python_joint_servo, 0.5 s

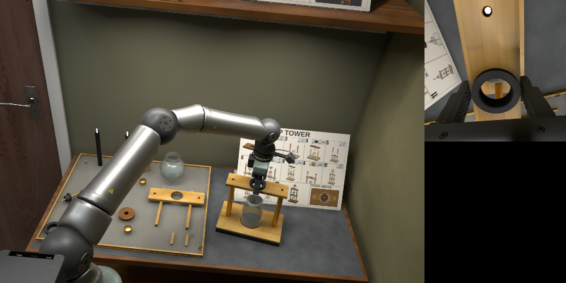R joints 23 62 -49 63 45 72 33, 505 -479 982, 0 -1 -100, -98 20 0, 59. Torso joints 586. Base. Camera -553 -290 1910, 81 -2 -59, 4 -100 8
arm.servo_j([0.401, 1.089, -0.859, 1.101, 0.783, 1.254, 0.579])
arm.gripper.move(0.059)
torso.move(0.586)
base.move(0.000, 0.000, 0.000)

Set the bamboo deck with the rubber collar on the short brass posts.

arm.servo_j([0.402, 1.101, -0.850, 1.108, 0.788, 1.237, 0.576])
arm.gripper.move(0.049)
